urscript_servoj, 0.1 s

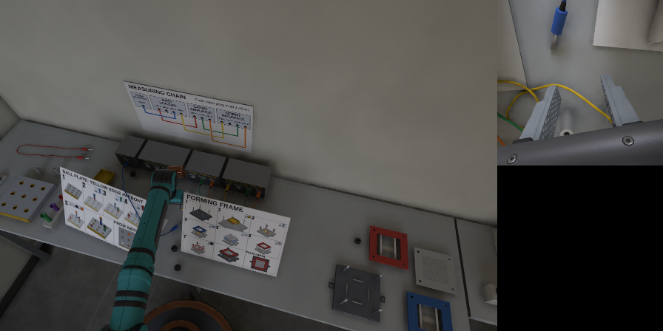R joints 2 -7 109 3 78 2, 581 -8 92, 1 6 -100, 8 99 6, 47. Base. Camera -17 -307 1268, 57 -3 -82, -3 -100 1
servoj([0.0410, -0.1260, 1.9039, 0.0605, 1.3544, 0.0284])
rq_move(147)
set_base([0.000, 0.000, 0.0000])

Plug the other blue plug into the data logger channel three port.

servoj([0.0367, -0.1621, 1.9735, 0.0678, 1.3230, 0.0907])
set_base([0.000, 0.000, -0.0001])
